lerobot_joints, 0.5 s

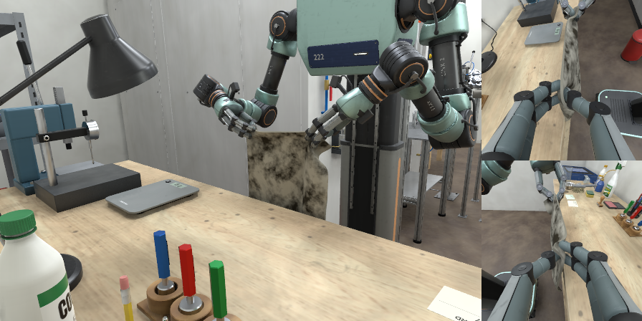R joints 0 20 118 79 -87 23, 422 -102 1081, 12 87 -47, 99 -7 12, 0, tips 0 -7 146, 12 3 147, -12 5 147. L joints -1 12 129 55 -97 26, 423 104 1081, 26 -70 -67, -96 -11 -26, 0, tips 0 5 146, 12 -6 147, -12 -5 147. Torso joints 833. Camera 1083 530 1241, -68 -69 -26, -70 71 -5
{"right_j1.pos": -0.4, "right_j2.pos": 20.2, "right_j3.pos": 117.8, "right_j4.pos": 79.4, "right_j5.pos": -87.3, "right_j6.pos": 22.9, "right_grip.pos": 0, "right_thumb_x.pos": 0.0, "right_thumb_y.pos": -7.0, "right_thumb_z.pos": 145.9, "right_index_x.pos": 11.5, "right_index_y.pos": 3.5, "right_index_z.pos": 147.0, "right_middle_x.pos": -11.5, "right_middle_y.pos": 4.6, "right_middle_z.pos": 147.5, "left_j1.pos": -0.7, "left_j2.pos": 11.8, "left_j3.pos": 129.4, "left_j4.pos": 55.4, "left_j5.pos": -96.9, "left_j6.pos": 25.9, "left_grip.pos": 0, "left_thumb_x.pos": 0.0, "left_thumb_y.pos": 5.2, "left_thumb_z.pos": 145.7, "left_index_x.pos": 11.5, "left_index_y.pos": -5.9, "left_index_z.pos": 147.2, "left_middle_x.pos": -11.5, "left_middle_y.pos": -4.9, "left_middle_z.pos": 146.7, "t1.pos": 833.3}

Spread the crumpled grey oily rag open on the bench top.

{"right_j1.pos": -0.2, "right_j2.pos": 20.3, "right_j3.pos": 117.9, "right_j4.pos": 79.5, "right_j5.pos": -87.4, "right_j6.pos": 23.2, "right_grip.pos": 0, "right_thumb_x.pos": 0.0, "right_thumb_y.pos": 23.2, "right_thumb_z.pos": 126.1, "right_index_x.pos": 11.5, "right_index_y.pos": -21.2, "right_index_z.pos": 132.4, "right_middle_x.pos": -11.5, "right_middle_y.pos": -21.1, "right_middle_z.pos": 132.4, "left_j1.pos": -0.3, "left_j2.pos": 12.0, "left_j3.pos": 129.4, "left_j4.pos": 55.7, "left_j5.pos": -97.1, "left_j6.pos": 26.3, "left_grip.pos": 0, "left_thumb_x.pos": 0.0, "left_thumb_y.pos": -25.0, "left_thumb_z.pos": 125.7, "left_index_x.pos": 11.5, "left_index_y.pos": 18.4, "left_index_z.pos": 133.7, "left_middle_x.pos": -11.5, "left_middle_y.pos": 18.0, "left_middle_z.pos": 133.6, "t1.pos": 829.7}
